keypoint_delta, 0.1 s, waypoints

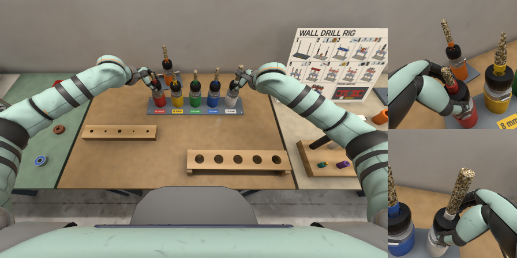R 173 469 467, -43 88 19, 41 1 91, 38, tips 12 14 104, 20 65 105, 6 64 105. L -158 469 469, 46 89 3, 8 -1 -100, 37, tips 14 -14 105, 20 -63 106, 6 -65 105. Base. Head 0 56. Camera 1396, 0 87 49, 100 0 0

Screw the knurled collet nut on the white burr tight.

R486500481517499561534499515t502513498i499492499m500492498 L499501524478499474514499440t498487498i499508499m500506499 B500500500
